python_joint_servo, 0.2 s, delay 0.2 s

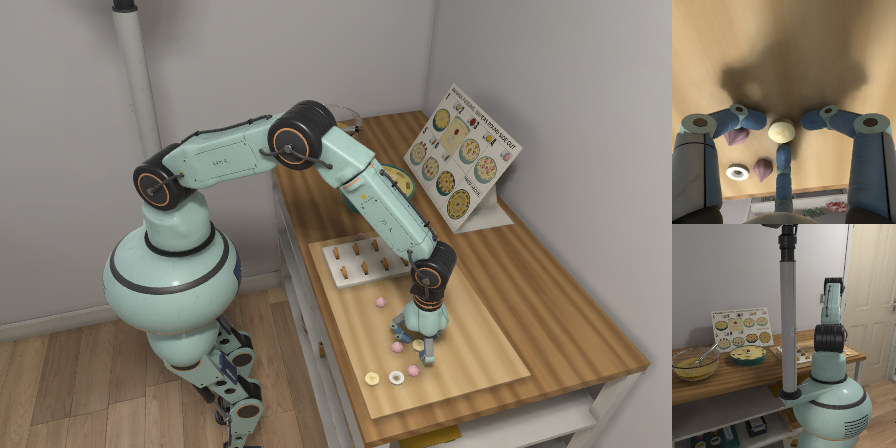R joints 39 53 78 4 45 0, 464 -381 13, 0 0 -100, 75 -66 0, 42, tips 0 -29 132, 25 14 132, -25 14 132. Torso joints 320. Base. Camera 104 -980 921, 21 74 -63, 96 -27 0
arm.servo_j([0.680, 0.933, 1.365, 0.066, 0.788, -0.007])
arm.gripper.move(0.042)
arm.move_thumb(0.000, -0.029, 0.132)
arm.move_index(0.025, 0.014, 0.132)
arm.move_middle(-0.025, 0.014, 0.132)
torso.move(0.320)
base.move(0.000, 0.000, 0.000)

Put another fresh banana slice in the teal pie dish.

arm.servo_j([0.679, 0.940, 1.362, 0.067, 0.783, -0.007])
arm.gripper.move(0.035)
arm.move_thumb(0.000, -0.023, 0.132)
arm.move_index(0.021, 0.012, 0.132)
arm.move_middle(-0.021, 0.012, 0.132)
